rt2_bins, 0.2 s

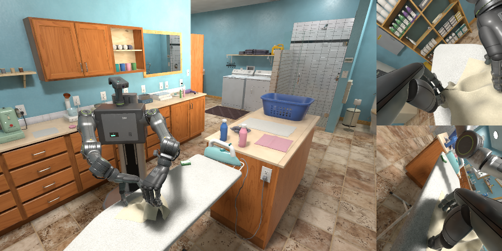R 753 210 897, 31 25 -92, -57 82 3, 83, tips 15 6 149, 24 107 149, 5 106 149, -15 103 145, -31 101 131. L 881 330 988, 11 9 -99, -71 71 -1, 1, tips 19 -46 146, 25 -69 148, 4 -61 149, -15 -60 145, -32 -63 130. Camera 1574 434 1611, -93 6 -36, 7 100 -1

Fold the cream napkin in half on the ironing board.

0 123 123 128 121 139 122 68 128 127 128 128 129 128 128 128 128 128 128 128 128 128 128 124 121 128 128 128 128 255 128 128 128 128 128 128 128 128 128 128 128 128 128 128 128
